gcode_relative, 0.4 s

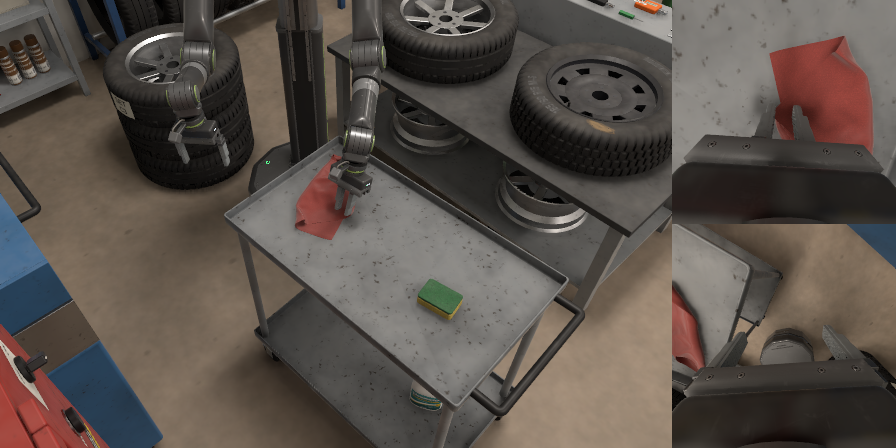R 619 -182 922, 3 8 -100, -15 -99 -9, 110. L 695 199 824, 24 -19 -95, -60 -80 1, 24. Camera 1772 280 2001, -65 -6 -76, -6 100 -3

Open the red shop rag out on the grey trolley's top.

T2 G91 G1 X0.9 Y0.8 Z-11.4
